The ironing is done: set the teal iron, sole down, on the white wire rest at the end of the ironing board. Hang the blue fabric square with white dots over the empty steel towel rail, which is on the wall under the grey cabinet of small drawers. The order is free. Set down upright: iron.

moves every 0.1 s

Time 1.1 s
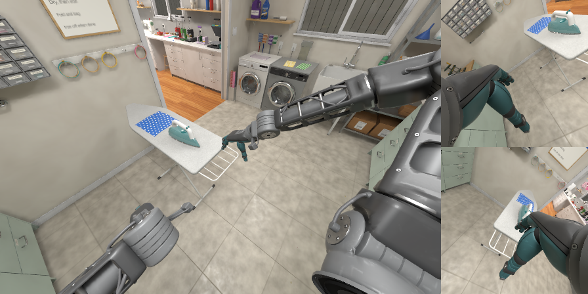C546 R515621358500600501422500562096t515488623i521606624m504606625r487607622e599520309 L449626286500600500579500439096t515512623i521394624m504394625r487393622e413584198 E448546

hold
E510499
E534496
E568493
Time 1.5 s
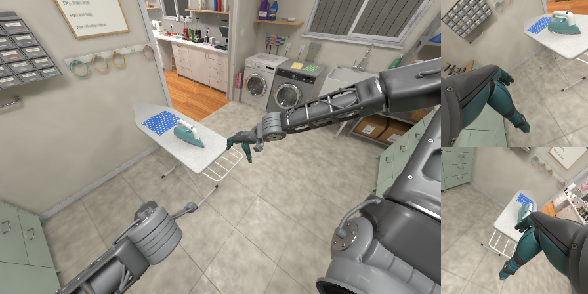C546 R524621356500600501426500567096t515488623i521606624m504606625r487607622e604520302 L453627289500600500575500434096t515512623i521394624m504394625r487393622e411584204 E452546

E600489
E622487
E628486
E617487
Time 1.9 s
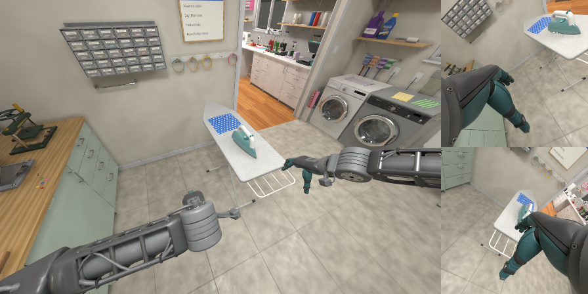C543 R574622335500600500460500592096t515488623i521606624m504606625r487607622e625521252 L482628303500600500541500409096t515512623i521394624m504394625r487393622e409585242 E476543

E589490
E553494
hold
hold
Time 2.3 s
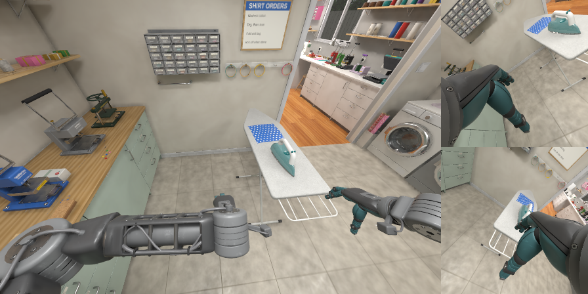C541 R602623307500600500490500599096t515488623i521606624m504606625r487607622e626522213 L504628304500600500512500401096t515512623i521394624m504394625r487393622e417586269 E494541

hold
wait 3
B501500499
B503500495
B508500488
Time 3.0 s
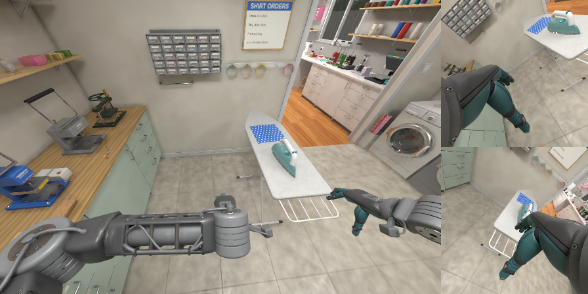C541 R603623306500600500491500600096t515488623i521606624m504606625r487607622e626522212 L505628304500600500511500401096t515512623i521394624m504394625r487393622e418586270 E494541

B513500479
B519500471
B525501464
B530502456
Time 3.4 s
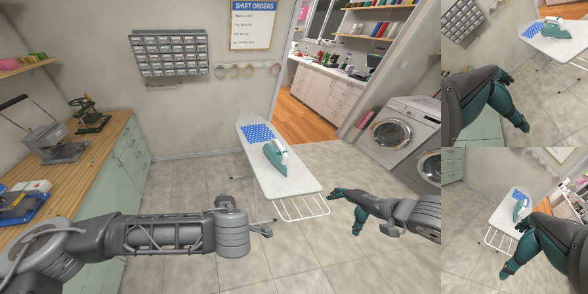C541 R603623306500600500491500600096t515488623i521606624m504606625r487607622e626522212 L505628304500600500511500401096t515512623i521394624m504394625r487393622e417586270 E494541

B535503449
B540505443
B546507437
B551510432
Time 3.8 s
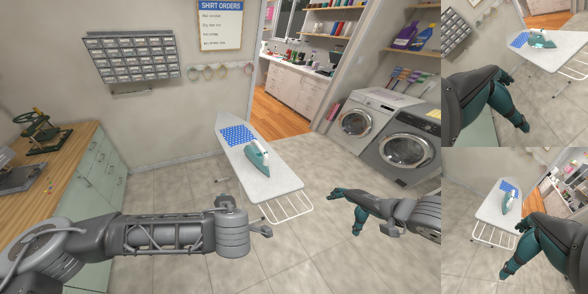C541 R603623306500600500490500600096t515488623i521606624m504606625r487607622e626522212 L505628304500600500511500401096t515512623i521394624m504394625r487393622e418586270 E494541

B554514427
B557518423
B560522419
B562527417
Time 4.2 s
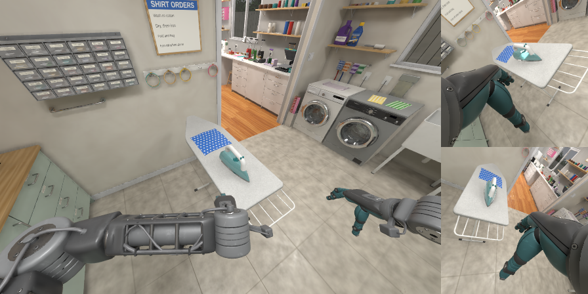C541 R603623306500600500490500600096t515488623i521606624m504606625r487607622e625522211 L505628304500600500511500401096t515512623i521394624m504394625r487393622e418586275 E494541

B562532415
B561536414
B559540413
B556543414
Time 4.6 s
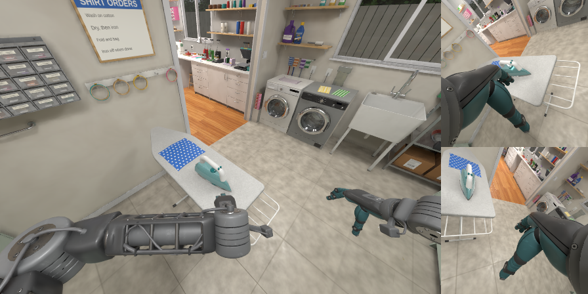C541 R603623306500600501490499600096t515488623i521606624m504606625r487607622e624522211 L505628304500600500511500401096t515512623i521394624m504394625r487393622e418586275 E494541

B552546415
B548548417
B543548420
B537548423
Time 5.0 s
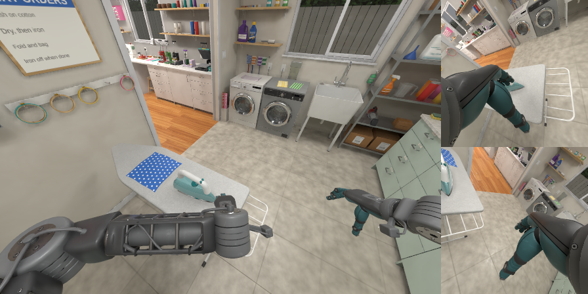C541 R603623306500600501490499600096t515488623i521606624m504606625r487607622e626522212 L505628304499600500511500401096t515512623i521394624m504394625r487393622e418586269 E494541

B532546427
B527544432
B522541438
B518537444
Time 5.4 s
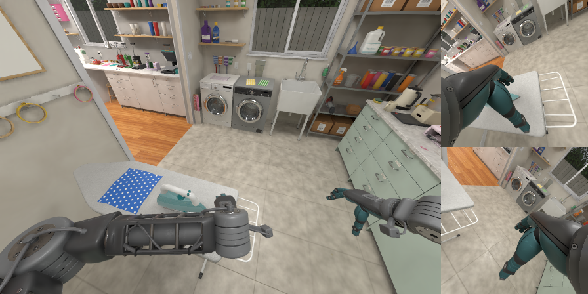C541 R603623306500600501490499600096t515488623i521606624m504606625r487607622e626522212 L505628304500600500511500401096t515512623i521394624m504394625r487393622e418586269 E494541

B514533450
B510528457
B508523464
B506518472
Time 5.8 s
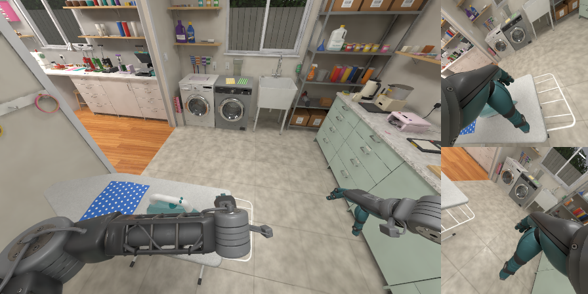C541 R603623306500600500491500600096t515488623i521606624m504606625r487607622e626522212 L505628304500600500511500401096t515512623i521394624m504394625r487393622e418586270 E494541

B504513480
B502508488
hold
hold
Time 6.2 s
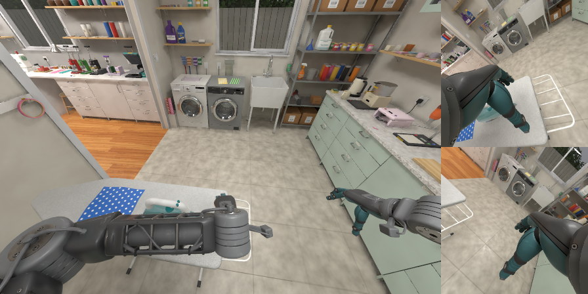C541 R603623306500600500491500600096t515488623i521606624m504606625r487607622e626522212 L505628304500600500511500401096t515512623i521394624m504394625r487393622e418586269 E494541

hold
hold
hold
L494501503500501500500t500492501i500507501m500508500r500508500
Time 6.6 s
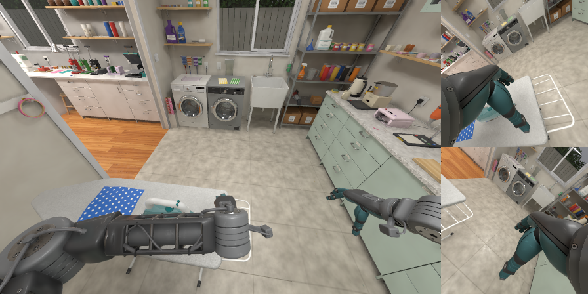C541 R603623306500600500490500600096t515488623i521606624m504606625r487607622e626522212 L505628304500600500511500401096t515512623i521394624m504394625r487393622e418586269 E494541

L487501506t500489501i500512501m500512500r500512500
L476502512500502500500t500488501i500514501m500512500r500512500
L467503517500504500500t500488500i500512500m500512500r500512500
L459504521500505500500t500488500i500511500m500512500r500512500
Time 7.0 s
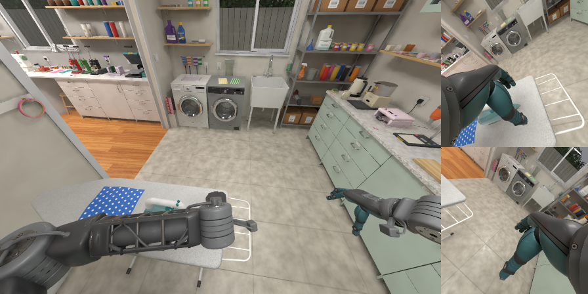C541 R603623306500600500490500600096t515488623i521606624m504606625r487607622e626522212 L498629308500600500509500400079t515500624i521408626m504406625r488405622e409586266 E494541

L455504522500505500500t500489500i500505500m500503500r500507500e461497480
L454505523500505500500t500496500i500503500m500503500r500503500e462497478
L454504524500505500500t500489500i500506500m500504500r500502500e464496477
L454505523500505500500t501476497i500514499m500509499
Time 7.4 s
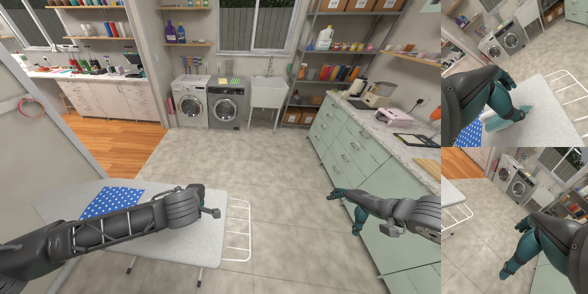C541 R603623306500600500490500600096t515488623i521606624m504606625r487607622e626522212 L477631318500600500500500400058t515489624i521417626m504414625r488415622e393585257 E494541

L454504523500505500500t500496500i500502500m500501500
L454505523500506500500t500509500i500496500m500499500
L454505523500506500500i500492500
L457508522500504500500
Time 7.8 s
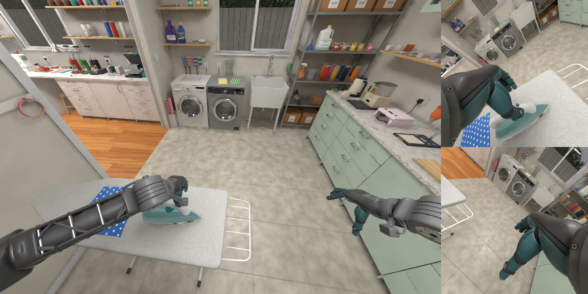C541 R603623306500600500490500600096t515488623i521606624m504606625r487607622e626522212 L460633326500600500493500400051t515484624i521419626m504417625r488416622e383585248 E494541

L462512520500503500500
L468519516501502500500t500501500e491503489
L473524513e494504492
L478527511500501500500
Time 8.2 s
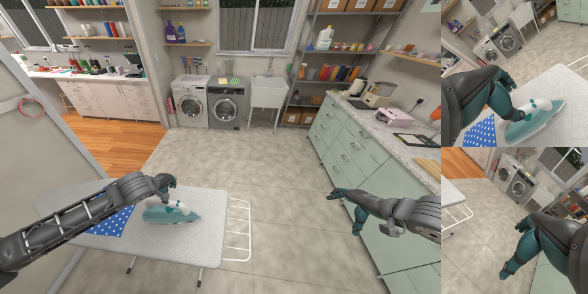C541 R603623306500600500490500600096t515488623i521606624m504606625r487607622e626522212 L445639334500600500488500401058t515490624i521417625m504416625r488416622e379587244 E494541

L483526509
L488519506
L492512504
L495505502
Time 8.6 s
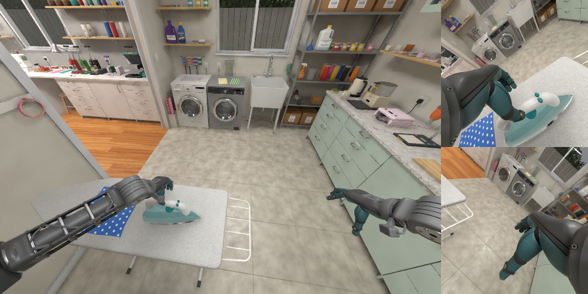C541 R603623306500600500490500600096t515488623i521606624m504606625r487607622e626522212 L438648337500600500488500401058t515490624i521417625m504416625r488416622e379589243 E494541

hold
L500500500
hold
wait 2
L502507498
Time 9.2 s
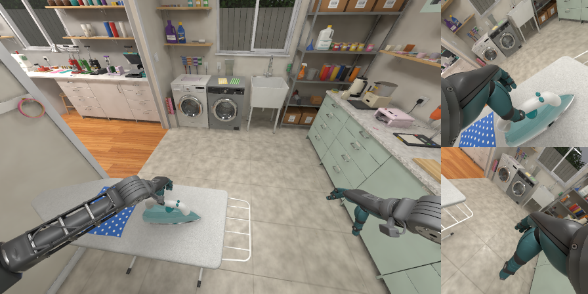C541 R603623306500600500490500600096t515488623i521606624m504606625r487607622e626522212 L437649338500600500488500401058t515490624i521417625m504416625r488416622e379590243 E494541

L504514497500499499500
L504522496
L503526497
L502528498
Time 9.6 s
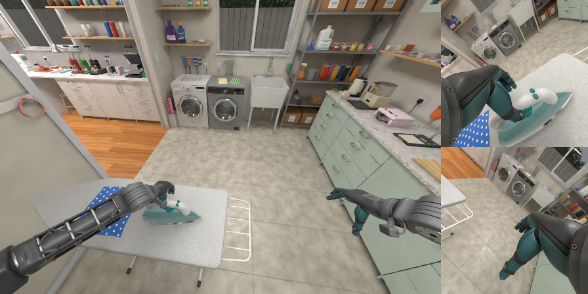C541 R603623306500600500490500600096t515488623i521606624m504606625r487607622e626522212 L439657336500600500489500401058t515490624i521417625m504416625r488416622e380593242 E494541

L501526499e503507501
L500522500
L500515500
L500509500
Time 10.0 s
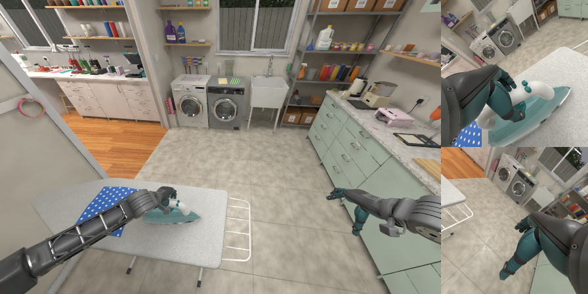C541 R603623306501600500490500600096t515488623i521606624m504606625r487607622e626522212 L439666336500600500489500401058t515490624i521417625m504416625r488416622e381596243 E494541

L500503500
hold
hold
Lt500494500i500505500m500505500r500505500
hold
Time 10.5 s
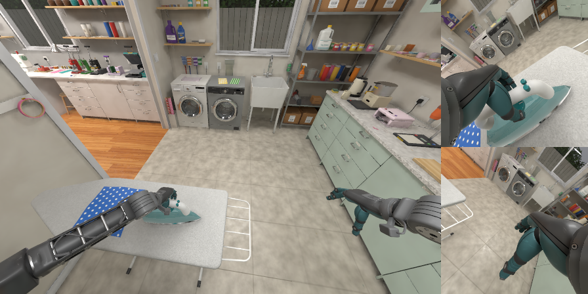C541 R603623306500600500490500600096t515488623i521606624m504606625r487607622e626522212 L439667336500600500489500401057t515489624i521418625m504417625r488417622e381596243 E494541

Li500505500m500505500r500505500
Lt500496500i500505500m500505500r500505500
Lt500496500i500505500m500505500r500505500
Li500505500m500505500r500505500
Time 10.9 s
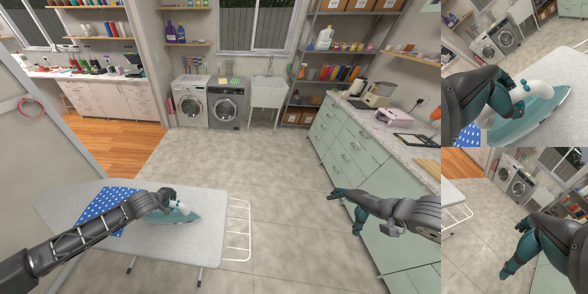C541 R603623306500600500490500600096t515488623i521606624m504606625r487607622e626522212 L439667336500600500489500401044t515483624i521425625m504424625r488424622e381596243 E494541

Lt500496500i500505500m500505500r500505500
Lt500496500i500505500m500505500r500505500
Lt500496500i500504500m500505500r500505500
Lt500496500i500504500m500505500r500505500
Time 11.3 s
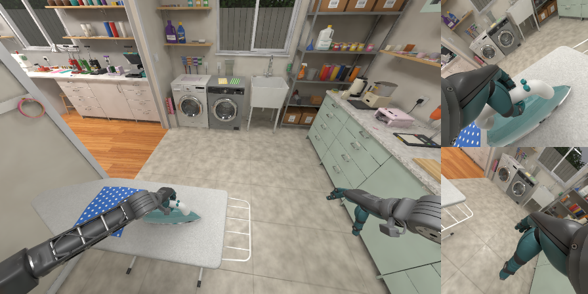C541 R603623306500600500490500600096t515488623i521606624m504606625r487607622e626522212 L439667336500600500489500401034t515479624i521430625m504430625r488429622e381596243 E494541

Lt500496500i500504500m500505500r500505500
Lt500496500i500504500m500505500r500505500
Lt499496500i500504500m500505500r500505500
Lt499495500i500505500m500505500r500505500
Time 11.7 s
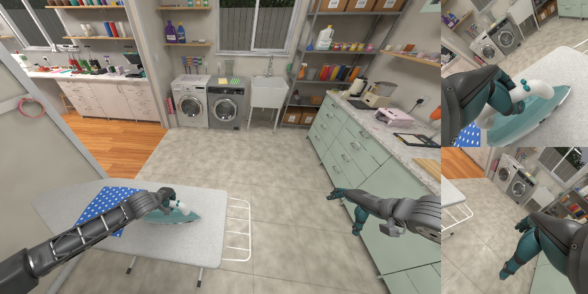C541 R603623306500600500490500600096t515488623i521606624m504606625r487607622e626522212 L439667336500600500489500401023t515474624i521435625m504436625r488436622e381596243 E494541

Lt500495500i500505500m500505500r500505500
Lt500495500i500505500m500505500r500505500
Lt501500500i500505500m500505500r500503500
Lt500501500i500505500m500505500r500500499
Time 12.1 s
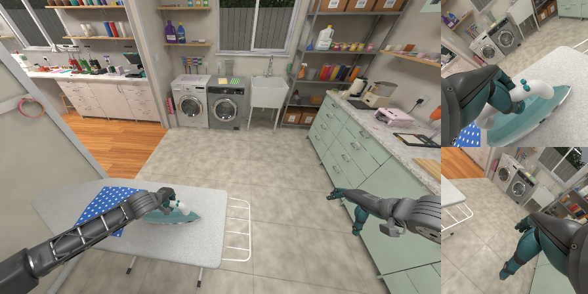C541 R603623306500600500490500600096t515488623i521606624m504606625r487607622e626522212 L439667336500600500489500401015t515471625i521440626m504442626r487440622e381596243 E494541

Lt500498500i500501500m500501500r500502499
Lt501481495i500508497m500503498r500503499
Lt504465485i499517492m500507495r500504498
Lt506456477i499524488m501512493r501507497
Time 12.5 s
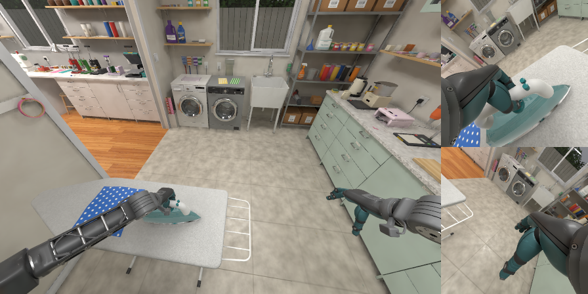C541 R603623306500600500490500600096t515488623i521606624m504606625r487607622e626522212 L439668336500600499489499401006t515465623i521442625m504445624r487441621e381596243 E494541

Lt505461479i498524488r501507497
Lt505465481i499524488
Lt505467482m500508496
L500494502501500500500
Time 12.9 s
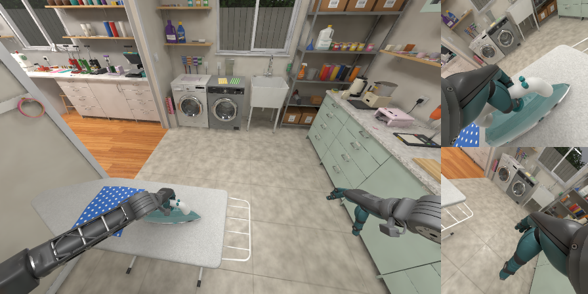C541 R603623306501600500490500600096t515488623i521606624m504606625r487607622e626522212 L439668336501600499489499401001t516462622i521444624m505447623r488443621e381597243 E494541

hold
hold
L500491502
L500486502
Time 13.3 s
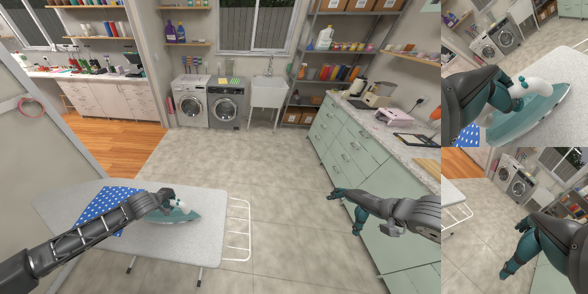C541 R603623306501600500490500600096t515488623i521606624m504606625r487607622e626522212 L439667336501600500489500401001t516462622i521444624m505448623r488443621e381597243 E494541

L500478502
L501474501500501501500
L508470500500505501500
L517474499501510500500
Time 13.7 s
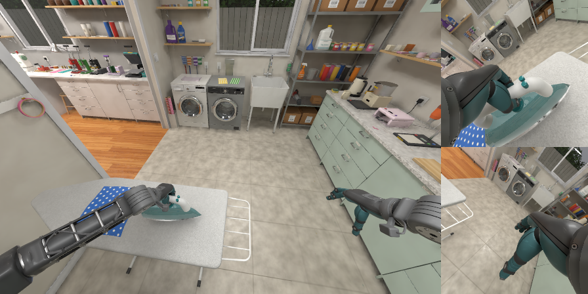C541 R603623306500600500490500600096t515488623i521606624m504606625r487607622e626522212 L442658336501600500484500401001t516462622i521444624m505448623r488443621e380594243 E494541

L528483498501516500500
L535492497500520500500e509495512
L540495497500522500500e513497515
L540495497500523500500t504467483m500507497r501506498e515499516
